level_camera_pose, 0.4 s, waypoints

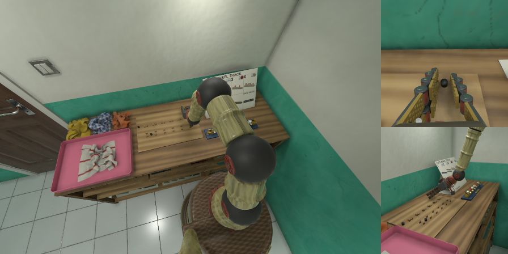R -42 894 710, -23 61 75, 96 0 30, 23. Base. Camera 933, 0 85 52, 100 0 0
R489724428477561575596500530023 B500500500

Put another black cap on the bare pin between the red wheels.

R490724428
